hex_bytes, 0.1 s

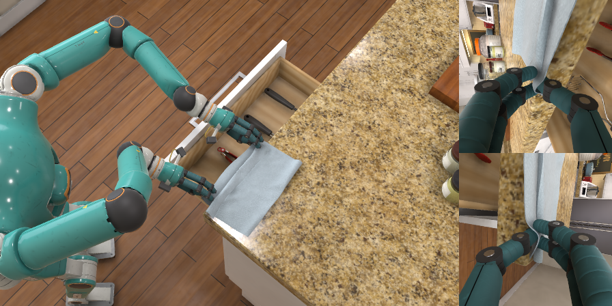R -71 1360 523, 86 39 -32, 37 -92 -13, 0, tips 0 -4 146, 12 5 147, -12 6 148. L 62 1363 683, 85 35 -41, -32 94 14, 0, tips 0 7 146, 12 -6 148, -12 -2 147. Camera 1591, -1 90 43, 100 1 0

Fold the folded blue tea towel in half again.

8068627D780C80B816FF58007B483380083481A8008408197F579A7D3800800800FFF800800800800800800800800800
